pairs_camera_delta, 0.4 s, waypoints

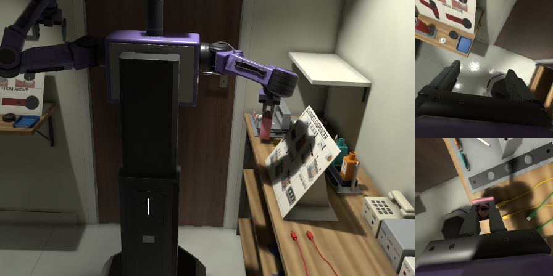R 276 -114 1943, 0 72 69, 98 13 -14, 23. L -651 -425 1771, -20 64 74, 97 2 24, 94. Base. Camera 828, 5 -91 -41

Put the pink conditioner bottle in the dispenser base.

R: position x=+31 y=-39 z=-77 rotation rx=-10.7 ry=+20.5 rz=+14.3 grip=-22 | L: position x=+0 y=+0 z=+0 | base forward=+0 left=+0 turn_left=+0.0
